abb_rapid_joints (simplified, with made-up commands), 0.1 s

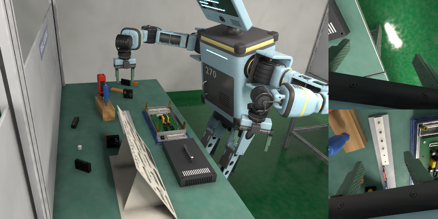R joints 108 44 -90 89 95 -93 -37, 513 -260 232, -1 2 -100, -99 13 1, 70. L joints 109 102 -96 133 89 -91 79, 262 451 184, 1 1 -100, -74 68 0, 110. Torso joints 500. Base. Camera 1036 1076 806, -45 -76 -46, -88 48 6
T_ROB_R: MoveAbsJ [107.6,43.9,-90.1,89.5,95.1,-93.5,-36.6], v10, fine, tool0;
T_ROB_R: g_MoveTo 69.6;
T_ROB_L: MoveAbsJ [108.8,101.6,-96.1,133.0,88.8,-91.3,78.8], v10, fine, tool0;
T_ROB_L: g_MoveTo 110.0;
Set_torso [499.8];
Set_base [0.0,0.0,0.0];

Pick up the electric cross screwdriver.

T_ROB_R: MoveAbsJ [108.6,43.8,-89.3,80.0,94.4,-95.8,-46.4], v400, fine, tool0;
Set_base [0.2,-0.2,0.0];
